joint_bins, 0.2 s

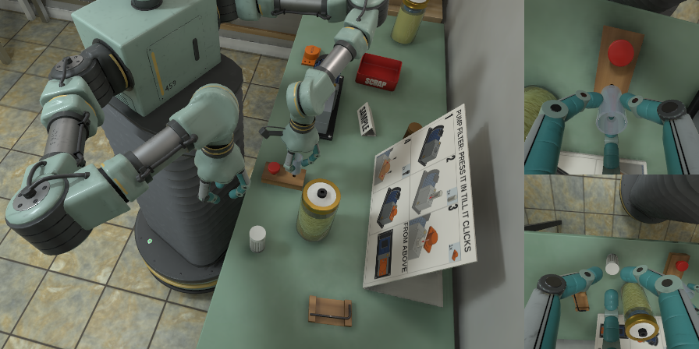R joints 105 41 -84 122 -113 120 132, 394 -168 250, 0 0 -100, 0 100 0, 26, tips 0 -21 147, 18 10 147, -18 10 147. L joints 101 27 -112 120 -114 83 -135, 405 96 92, 0 0 -100, -93 38 0, 25, tips 0 20 146, 18 -10 146, -18 -11 146. Torso joints 405. Base. Camera 726 -457 943, -35 45 -82, 77 64 2

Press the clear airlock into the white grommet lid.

128 128 128 128 128 128 128 46 128 128 128 128 128 128 128 128 128 142 128 139 122 145 141 135 18 128 128 128 128 128 128 128 128 129 128 128 128 128
